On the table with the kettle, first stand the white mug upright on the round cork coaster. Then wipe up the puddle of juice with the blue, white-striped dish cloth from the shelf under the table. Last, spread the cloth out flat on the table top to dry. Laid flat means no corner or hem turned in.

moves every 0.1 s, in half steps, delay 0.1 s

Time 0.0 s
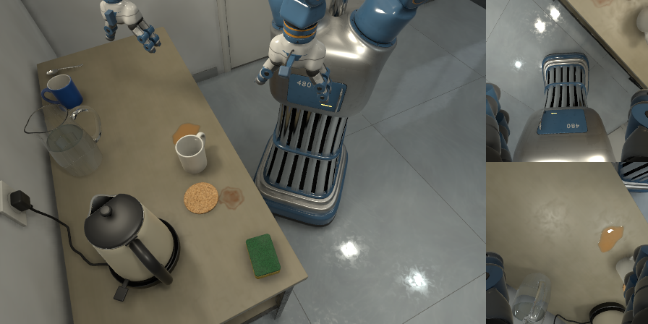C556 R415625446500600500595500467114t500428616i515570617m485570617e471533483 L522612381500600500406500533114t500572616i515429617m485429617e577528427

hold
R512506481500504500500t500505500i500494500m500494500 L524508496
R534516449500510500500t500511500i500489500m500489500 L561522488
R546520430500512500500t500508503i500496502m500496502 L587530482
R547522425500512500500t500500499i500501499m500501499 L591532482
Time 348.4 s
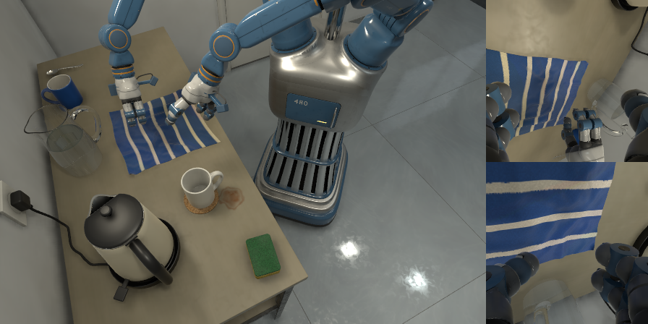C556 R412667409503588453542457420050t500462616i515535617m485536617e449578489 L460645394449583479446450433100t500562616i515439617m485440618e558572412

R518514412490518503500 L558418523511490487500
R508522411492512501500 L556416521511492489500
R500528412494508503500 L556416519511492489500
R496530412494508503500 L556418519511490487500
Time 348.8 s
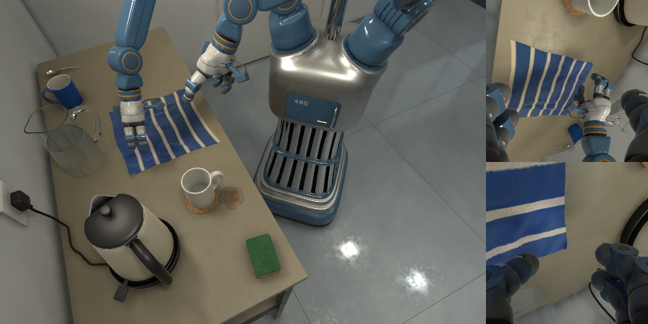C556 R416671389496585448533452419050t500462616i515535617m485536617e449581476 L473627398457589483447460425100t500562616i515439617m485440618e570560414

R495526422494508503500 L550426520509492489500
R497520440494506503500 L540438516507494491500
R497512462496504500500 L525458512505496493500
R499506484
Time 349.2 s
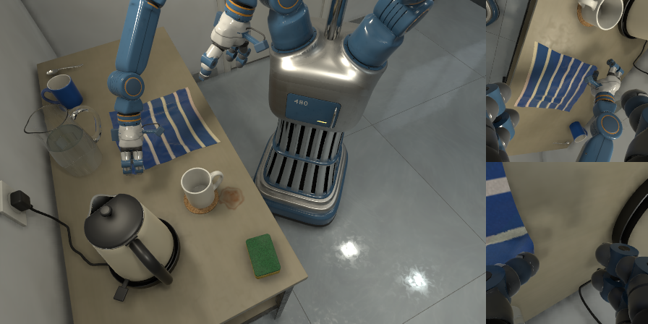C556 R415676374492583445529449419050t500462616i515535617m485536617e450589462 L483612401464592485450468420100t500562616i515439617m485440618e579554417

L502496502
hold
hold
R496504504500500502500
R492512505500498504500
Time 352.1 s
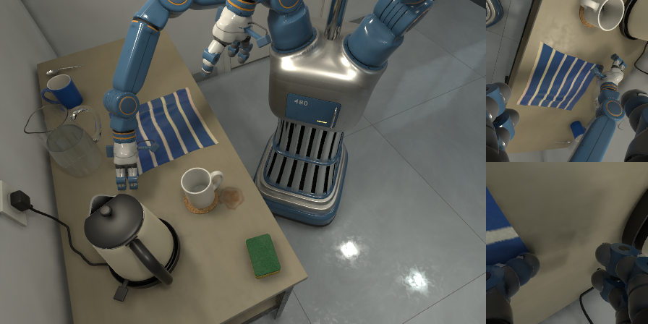C556 R410684367491583445530450419049t500463615i515535617m485536617e449601455 L484611402465593486449469420100t500562616i515439617m485440618e579553418

R513422557504494498500t500500501
R514450585508486495500t500501500
R511470599510484495500
R511482603510484495500
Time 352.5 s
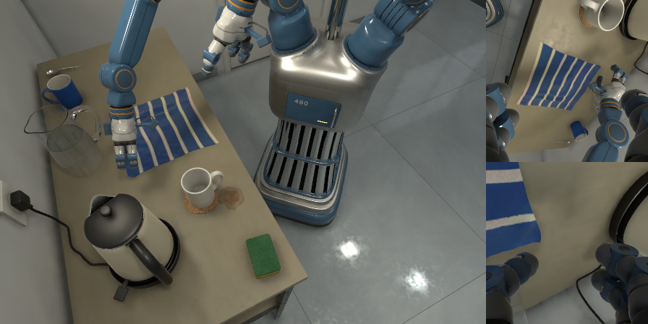C556 R413669379495585447534451419051t500462616i515535617m485536617e449586466 L484611402465593486449469420100t500562616i515439617m485440618e579553418

R514484605509482493500
R512486605511482493500
R510494606512480495500
R508504606512478495500
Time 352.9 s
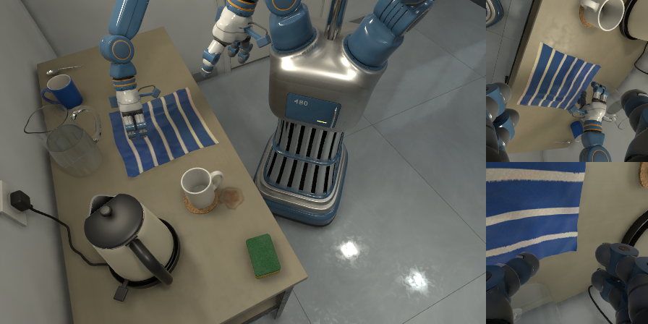C556 R415666402504588454542456420050t500462616i515535617m485536617e450579482 L484611402465593486449469420100t500562616i515439617m485440618e579553418

R506516606512478497500
R503526604510476497500
R503532600510474497500
R505534596510476497500
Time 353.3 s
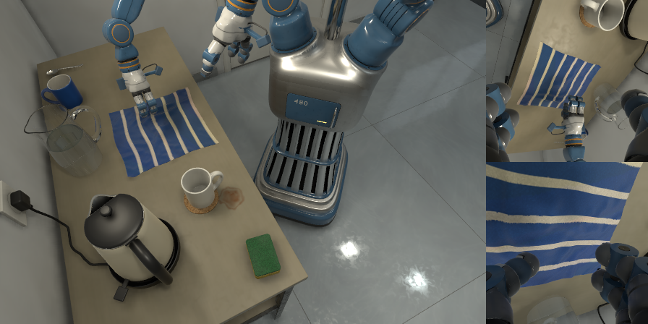C556 R416669425513592462554462425050t500462616i515535617m485536617e450576495 L484611402465593486449469420100t500562616i515439617m485440618e579553418

R503528580510480499500
R501518558508484499500
R501510532
hold
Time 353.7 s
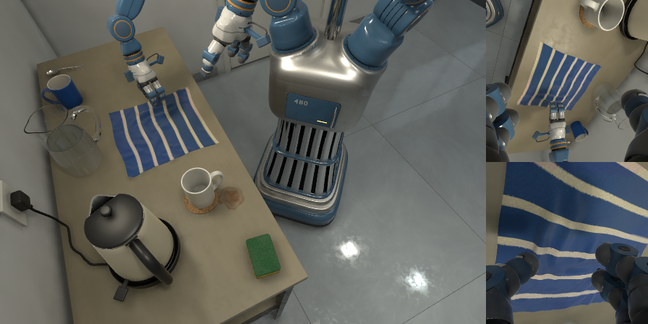C556 R416675443520594471565466432050t500462616i515535617m485536617e450578501 L484611402465593486449469420100t500562616i515439617m485440618e579553418

hold
hold
R500516502
R499534506500498500500
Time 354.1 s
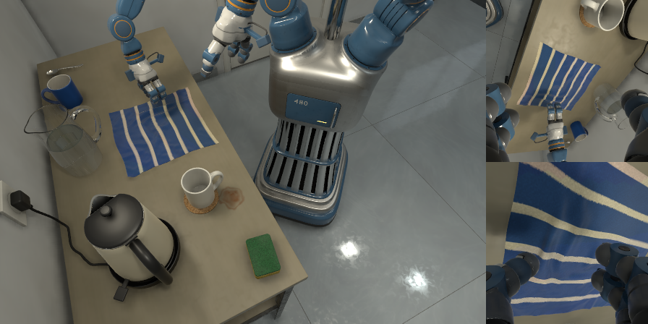C556 R416676444520594472566466433050t500462616i515535617m485536617e450578502 L484611402465593486449469420100t500562616i515439617m485440618e579553418

R497538508
R497532506
R498524504502500502500
R500516504
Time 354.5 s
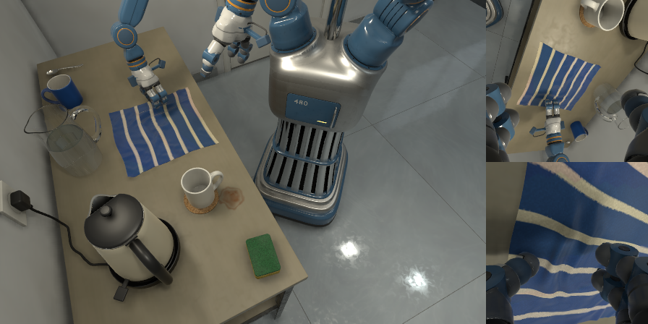C556 R416683445520594472566466433050t500462616i515535617m485536617e448583502 L484611402465593486449469420100t500562616i515439617m485440618e580553418

R500508502500500500500
hold
hold
R502504502
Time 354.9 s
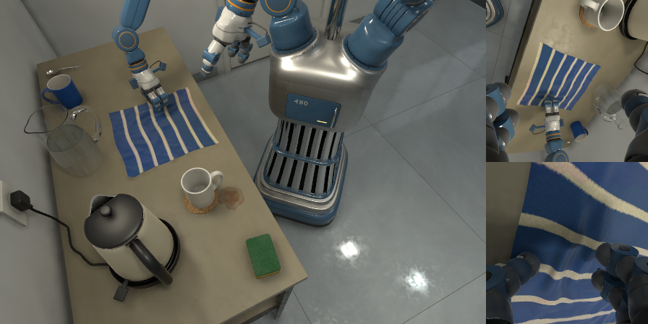C556 R416685446520594473566467433049t500463616i515535617m485536617e447584501 L484611402465593486449469420100t500562616i515439617m485440618e579553418

R502506502
hold
hold
R500504504
R501504506
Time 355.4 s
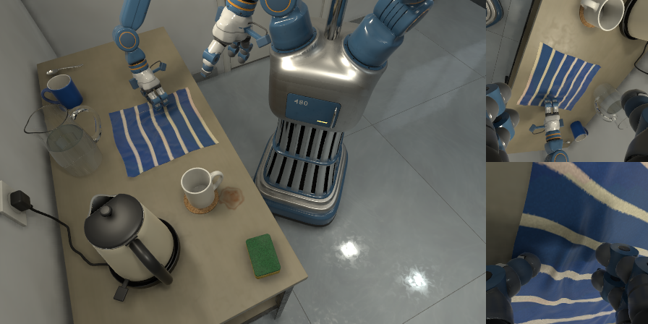C556 R416685446519594473567467433049t500464616i515535617m485536617e447584501 L484611402465593486449469420100t500562616i515439617m485440618e579553418

R499506508498502498500
R495506512t500497501
R493506517500500498500
R494508519t500495501
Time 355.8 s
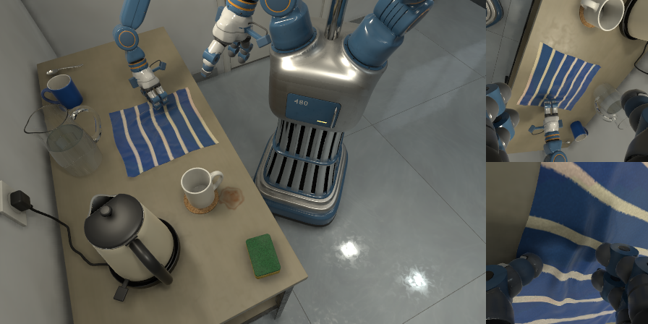C556 R415686447520594472566466433046t500466615i515535617m485536617e447584503 L484611402465593486449469420100t500562616i515439617m485440618e579553418

R494508519t500494501
R493508517t500492501
R495508511t500491502
Rt500490502
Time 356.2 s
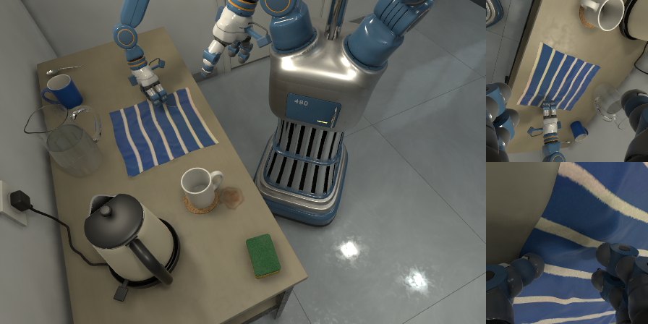C556 R414686450520594472566466433045t500467614i515535617m485536617e447585504 L484611402465593486449469420100t500562616i515439617m485440618e579553418

Rt500489502
Rt500488502
hold
R499486506t500482502i500505500m500505500
R499448506t500474500i500511500m500510500
R505416506t500477498i500516500m500515500
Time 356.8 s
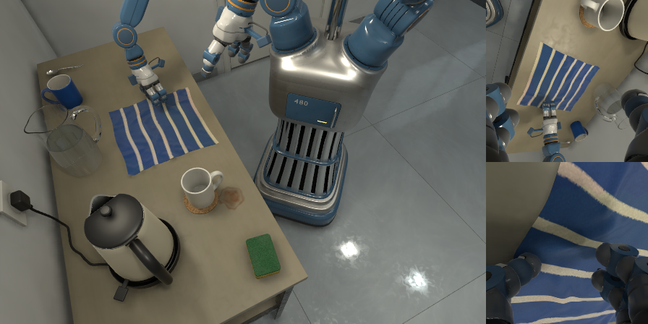C556 R413685451520594473566466433053t500461616i515536617m485536617e448584504 L484611402465593486449469420100t500562616i515439617m485440618e579553418

R511404515500502502500t500486499i500519500m500518500
R518408524501506506500t500492500i500518500m500518500
R521414532503510510500
R523416534503510510500
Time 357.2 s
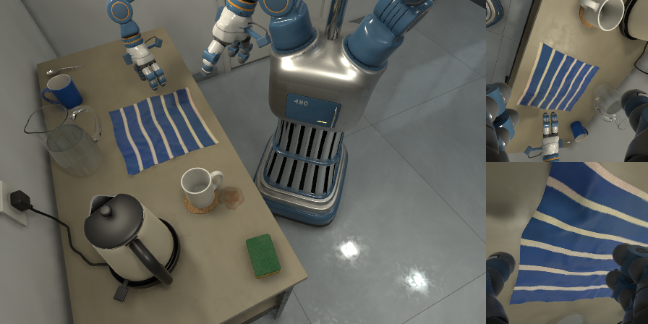C556 R416665454517595472565468431092t500439615i515554618m485553618e457569506 L484611402465593486449469420100t500562616i515439617m485440618e579553418

R527416536503510510500
R528418538503510510500
R525418536503508510500
R523422534503508510500
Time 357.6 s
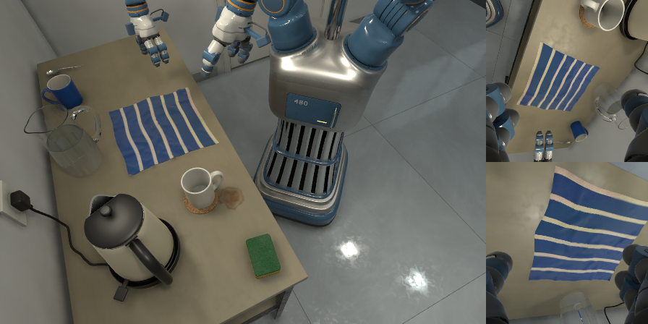C556 R421647462506596474562475425100t500437616i515560617m485560618e476551504 L484611402465593486449469420100t500562616i515439617m485440618e579553418

R521428532503508508500
R516448523503506506500
R507478509
R500496502
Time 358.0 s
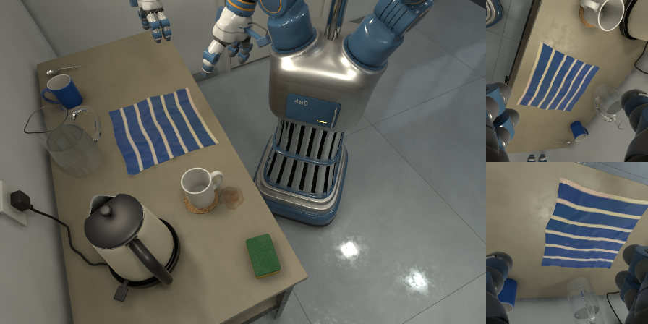C556 R426631469498597475559481421101t500437616i515561617m485561618e493541494 L484611402465593486449469420100t500562616i515439617m485440618e579553418

hold
hold
hold
hold
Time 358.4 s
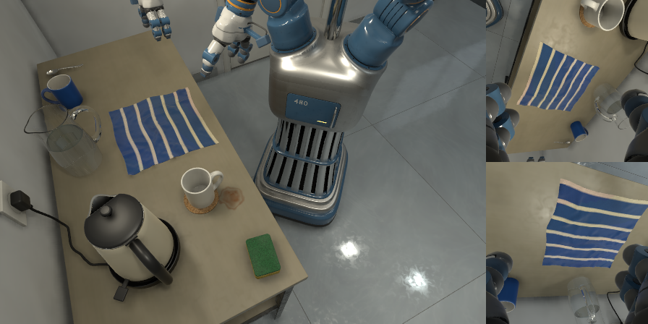C556 R426631469498597476559481421101t500437616i515561617m485561618e493541494 L484611402465593486449469420100t500562616i515439617m485440618e579553418

hold
hold
hold
hold
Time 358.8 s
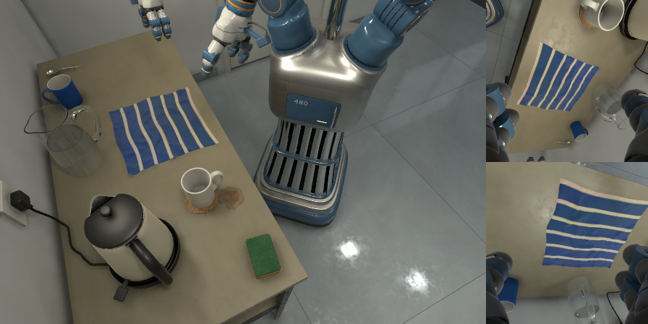C556 R426631469498597476559481421101t500437616i515561617m485561618e493541494 L484611402465593486449469420100t500562616i515439617m485440618e579553418

hold
hold
hold
hold
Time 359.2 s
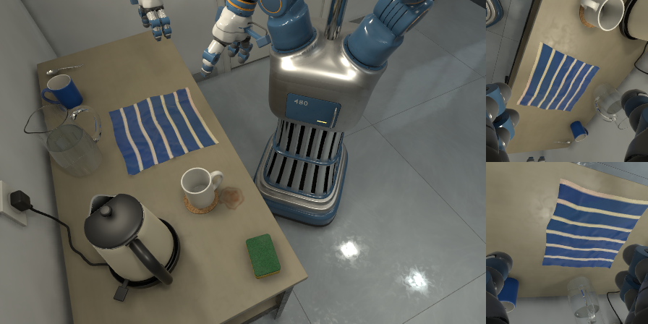C556 R426631469498597476559481421101t500437616i515561617m485561618e493541494 L484611402465593486449469420100t500562616i515439617m485440618e579553418

done
